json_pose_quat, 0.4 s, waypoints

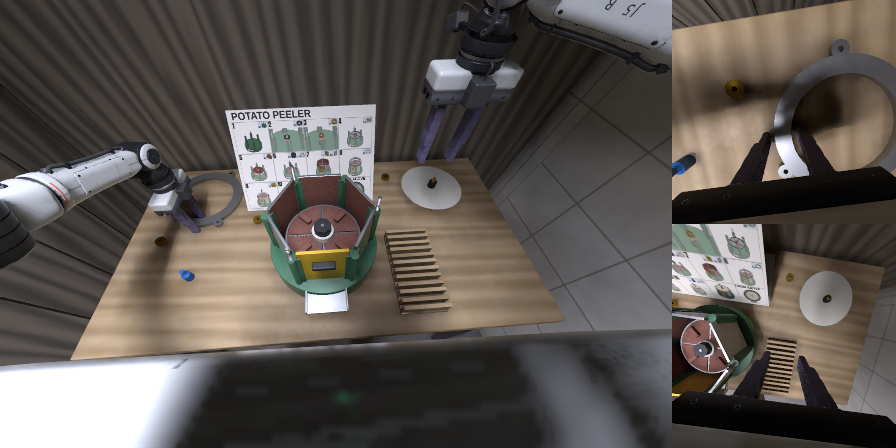R 514 -234 293, 0 0 -100, 2 -100 0, 50. L 571 417 12, 0 0 -100, 100 2 0, 49. Base. Head -3 56. Camera 141 -4 602, 56 -3 -83, -5 -100 0
{"right": {"position": [0.514, -0.234, 0.293], "rotation": [0.001, -1.000, -0.011, 0.000], "gripper": 0.050}, "left": {"position": [0.571, 0.417, 0.012], "rotation": [0.000, -0.699, -0.715, -0.001], "gripper": 0.049}, "base": [0.000, 0.000, 0.000], "head": [-0.052, 0.977]}

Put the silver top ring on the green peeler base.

{"right": {"rotation": [0.000, -1.000, -0.003, -0.002]}, "left": {"position": [0.570, 0.417, 0.016], "gripper": 0.000}, "head": [-0.050, 0.976]}
